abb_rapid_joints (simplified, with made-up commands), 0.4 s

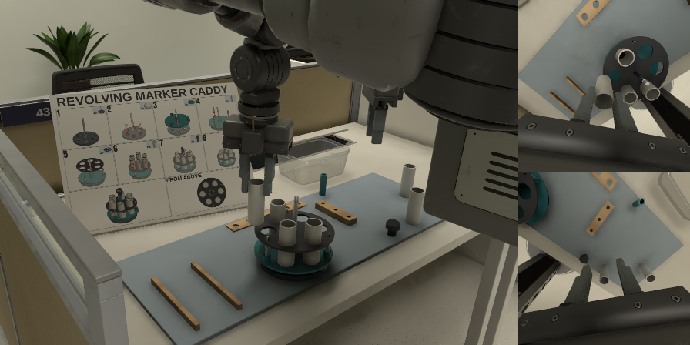R joints 107 40 -115 121 -72 4 125, 450 -270 956, -1 0 -100, 70 -71 -1, 40. L joints 99 5 -110 98 -70 6 122, 486 43 919, 1 0 -100, -87 -50 0, 29. Torso joints 751. Base. Camera -41 581 1268, 64 -66 -39, -71 -70 3
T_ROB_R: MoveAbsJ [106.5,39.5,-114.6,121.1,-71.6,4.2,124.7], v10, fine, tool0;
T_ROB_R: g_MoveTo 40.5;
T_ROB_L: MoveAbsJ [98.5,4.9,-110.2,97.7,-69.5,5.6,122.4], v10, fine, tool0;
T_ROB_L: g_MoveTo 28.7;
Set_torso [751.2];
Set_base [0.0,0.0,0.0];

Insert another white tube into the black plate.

T_ROB_L: MoveAbsJ [97.1,2.1,-109.7,97.9,-69.6,4.1,125.3], v80, fine, tool0;
T_ROB_L: g_MoveTo 21.3;
